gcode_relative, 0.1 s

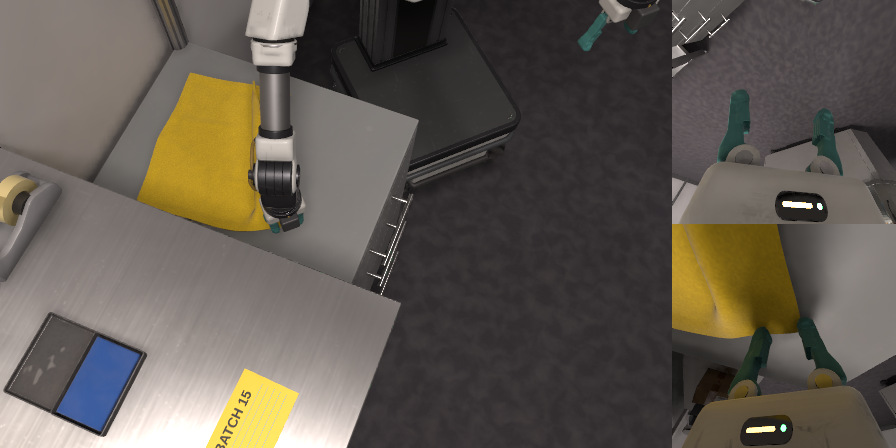R 394 -530 127, 0 0 -100, 2 100 0, 30. L 400 53 385, 0 0 -100, 0 100 0, 72. Camera 843 -607 1207, -35 14 -93, 39 92 -1

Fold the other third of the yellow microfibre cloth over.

T1 G91 G1 X0.0 Y-1.6 Z0.8 A0.0 B0.0 C0.0 S20.1
